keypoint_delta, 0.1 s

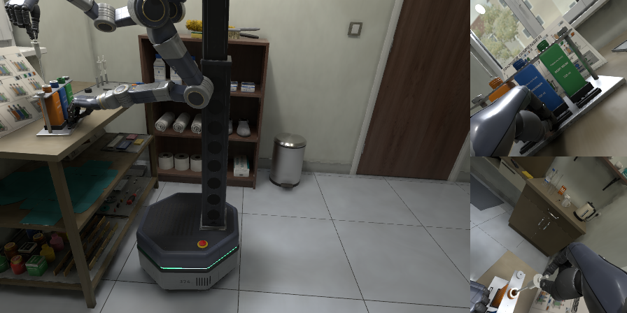R -670 99 1037, 0 100 -6, 3 -6 -100, 0, tips 15 38 125, 17 55 126, 6 44 67, -10 41 60, -22 40 54. L -617 409 1102, -58 82 0, 82 58 1, 0, tips 12 -48 121, 21 -48 125, 4 -53 127, -12 -47 121, -28 -49 110. Base. Camera 1199, 2 45 89, 100 -5 0

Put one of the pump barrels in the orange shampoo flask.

R499522501500499504500499495t501505498i500495498m500500501r500500501l500500500 L500503500501501499501501499t504501501i500505499m500506497r500500500l500500500 B500500500
